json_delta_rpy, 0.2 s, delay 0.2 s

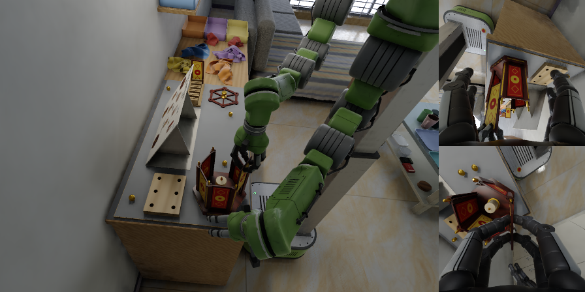R 358 277 1070, -2 2 -100, -86 51 3, 0, tips 18 -6 145, 18 7 146, -18 6 146, -18 -6 145. L 383 436 1005, 11 -48 -87, 97 23 0, 126, tips 18 74 147, 18 -74 147, -18 -74 147, -18 74 147. Base. Camera 475 736 1645, -4 -68 -74, -100 -3 8

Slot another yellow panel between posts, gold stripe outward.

{"right": {"position": {"x": -0.3, "y": -0.3, "z": -5.1}}}
